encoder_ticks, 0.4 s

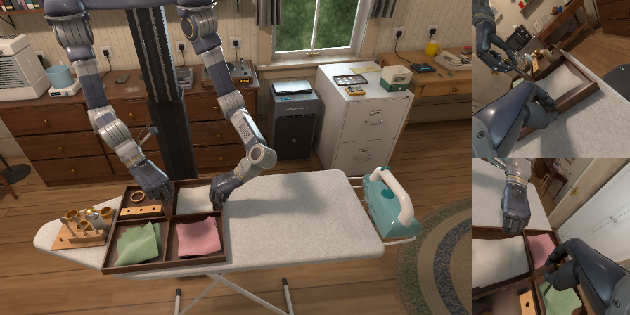R joints -18 24 -10 81 18 -68 -20, 503 57 1003, 1 4 -100, 67 74 3, 8, tips 15 34 124, 23 56 124, 5 59 124, -11 43 55, -22 42 51. L joints 41 28 -32 57 58 -95 -107, 446 233 906, 0 -14 -99, 1 99 -14, 1, tips 15 -40 124, 22 -55 126, 4 -56 126, -13 -56 121, -27 -50 109. Torso joints 772. Base. Camera 1123 263 1649, -77 3 -64, 8 100 -5
1845,2325,1934,2966,2253,1274,1819,8,15,34,124,23,56,124,5,59,124,-11,43,55,-22,42,51,2516,2370,1689,2694,2706,972,831,1,15,-40,124,22,-55,126,4,-56,126,-13,-56,121,-27,-50,109,772,0,0,2048

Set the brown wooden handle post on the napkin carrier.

1796,2303,1938,2991,2105,1297,2044,0,17,59,114,21,46,120,5,44,117,-10,43,55,-22,41,51,2516,2370,1690,2693,2706,972,831,0,17,-62,116,20,-42,121,4,-50,123,-12,-55,121,-27,-50,109,772,0,0,2048
